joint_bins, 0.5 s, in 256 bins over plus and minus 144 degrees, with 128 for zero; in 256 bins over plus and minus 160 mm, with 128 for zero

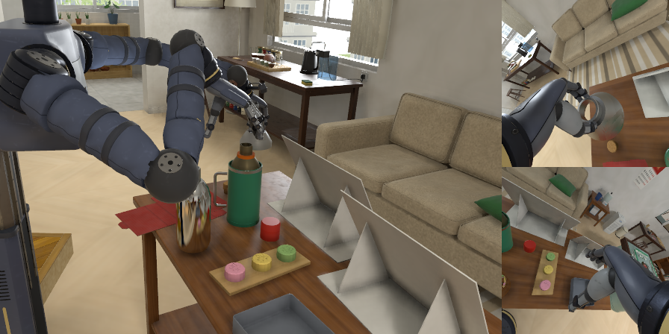R joints 61 36 -43 130 48 -115 62, 468 -147 428, 0 0 -100, 100 0 0, 96, tips 15 -12 123, 21 106 124, 4 106 125, -13 107 122, -28 104 102. L joints 81 52 -93 80 50 -67 76, 654 403 269, -1 0 -100, -79 -61 1, 47, tips 15 -13 124, 24 -75 125, 5 -75 125, -10 -43 56, -22 -42 51. Torso joints 818. Camera 297 -1121 749, 20 90 -38, 98 -20 5

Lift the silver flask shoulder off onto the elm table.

128 128 128 128 128 128 128 255 128 128 128 128 128 128 128 128 128 128 128 128 128 128 128 118 123 126 114 126 145 124 85 128 128 128 128 128 128 128 128 128 128 128 128 128 128 128 127
